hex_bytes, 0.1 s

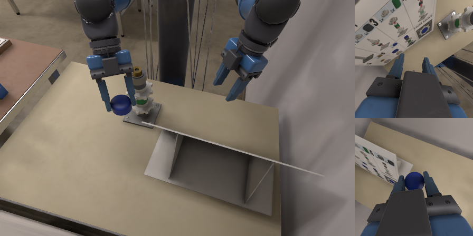R -120 426 327, 18 82 -54, -94 0 -33, 50. L 151 412 376, -21 97 -11, -46 0 89, 50. Base. Camera 689, 5 83 56, 100 -6 0

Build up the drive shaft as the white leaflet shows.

76D7A47547877F38B591A800800800800800800776800800800
